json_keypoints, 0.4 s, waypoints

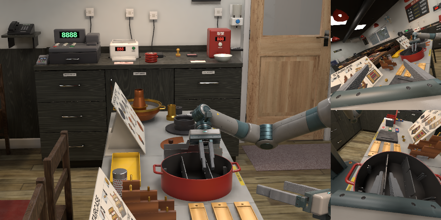R 610 -101 82, -22 75 -62, 96 28 0, 22. L 360 444 265, 84 -53 -7, -53 -81 -24, 128. Base. Camera 398 1655 829, 21 -94 -28, -98 -21 0
{"right": {"points": [636.0, -191.4, 156.1, 589.5, -106.9, 81.6, 630.2, -95.2, 81.4]}, "left": {"points": [258.7, 507.7, 273.9, 320.5, 383.8, 247.3, 399.3, 503.7, 283.5]}, "base": [0.0, 0.0, 0.000]}

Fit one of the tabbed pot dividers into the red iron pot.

{"right": {"points": [625.1, -233.6, 216.4, 597.6, -141.6, 141.5, 639.3, -138.6, 141.5]}, "left": {"points": [258.1, 507.2, 273.7, 319.9, 383.3, 247.1, 398.7, 503.2, 283.4]}, "base": [-0.2, 0.4, 0.000]}
